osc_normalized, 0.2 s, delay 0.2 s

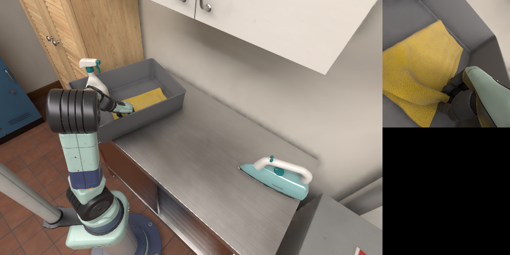R 91 420 29, 5 -3 -100, 84 54 3, 3, tips 16 35 125, 21 55 126, 4 50 125, -13 53 122, -27 56 109. Camera 290 -301 807, 12 64 -76, 99 -9 8

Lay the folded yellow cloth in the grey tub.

[0.004, -0.001, 0.002, 0.000, 0.000, 0.000, 1.00, 0.002, 0.022, -0.011, 0.001, -0.010, -0.004, -0.001, -0.011, -0.004, 0.000, 0.000, 0.000, 0.000, -0.010, 0.000]
